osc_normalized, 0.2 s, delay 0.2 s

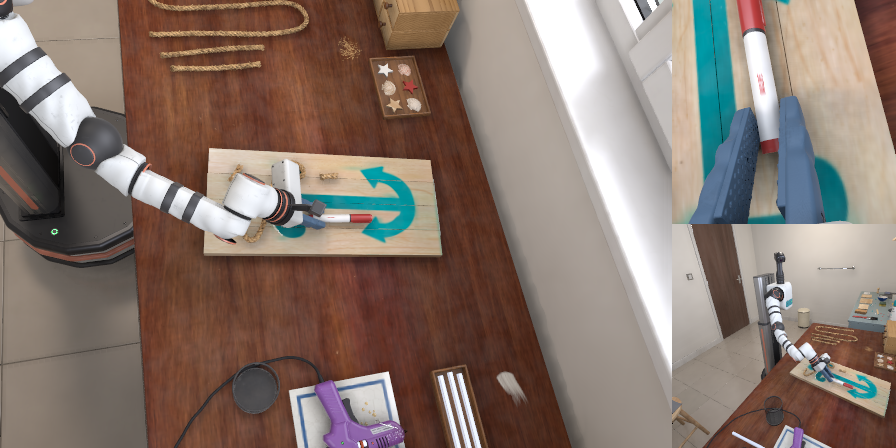R 590 -452 37, 71 -7 -71, -10 -100 0, 20. Camera 386 -831 1065, 22 33 -92, 97 -19 16

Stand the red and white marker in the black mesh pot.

[-0.001, -0.003, 0.037, 0.003, -0.004, 0.002, 0.82]
